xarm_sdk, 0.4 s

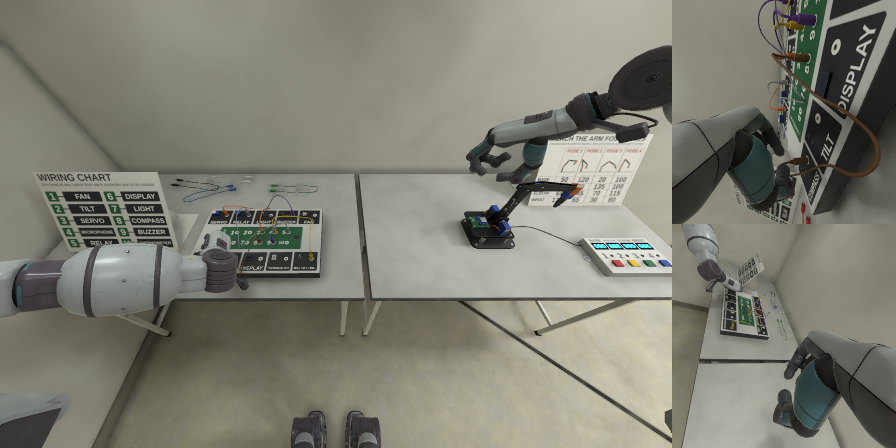R 563 -370 392, 0 0 -100, 57 82 0, 9, tips 24 37 133, 26 79 136, 9 54 93. L 538 448 90, 12 80 -58, -99 9 -7, 6, tips 24 -40 133, 26 -77 135, 9 -54 92. Base. Head 0 51. Camera 134 0 740, 63 0 -78, 0 -100 0
right.set_servo_cartesian([563.2, -369.8, 391.8, -180.0, 0.3, 145.0])
right.set_gripper_position(64)
right.move_thumb(23.6, 37.2, 133.3)
right.move_index(25.9, 79.3, 135.7)
right.move_middle(8.9, 53.9, 93.1)
left.set_servo_cartesian([538.5, 448.0, 90.0, -172.8, 53.9, -89.3])
left.set_gripper_position(41)
left.move_thumb(23.9, -39.7, 133.4)
left.move_index(26.3, -77.1, 135.2)
left.move_middle(8.6, -54.5, 92.4)
base.move(0.0, 0.0, 0.0)
head.move(0.0, 50.9)

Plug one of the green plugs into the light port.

right.set_servo_cartesian([563.2, -370.2, 390.4, -179.9, 0.3, 144.9])
right.move_thumb(23.7, 37.1, 133.2)
right.move_index(25.5, 79.3, 135.6)
right.move_middle(8.9, 53.9, 92.3)
left.set_servo_cartesian([535.9, 437.7, 153.8, -174.7, 49.4, -95.6])
left.set_gripper_position(40)
left.move_thumb(24.0, -39.9, 133.4)
left.move_index(26.1, -77.5, 135.2)
left.move_middle(8.6, -54.5, 92.6)
base.move(0.1, -0.1, 0.0)
head.move(-0.1, 50.7)
